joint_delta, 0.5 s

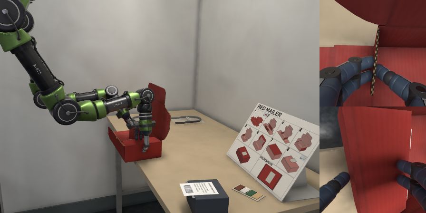R joints -11 21 79 -15 -102 -84, 583 -92 76, -2 42 -91, -4 91 42, 66, tips 0 -42 146, 12 42 147, -12 42 147. L joints 2 6 90 44 -74 70, 616 158 65, 51 -3 -86, -5 -100 1, 0, tips 0 9 144, 12 -5 145, -12 -5 146. Torso joints 684. Base. Camera 234 -1253 553, 34 91 -24, 94 -35 2

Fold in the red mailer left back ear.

R469505470439509526498t500500500i500497499m500498499 L501499501502501499500t500474485i500520488m500525485
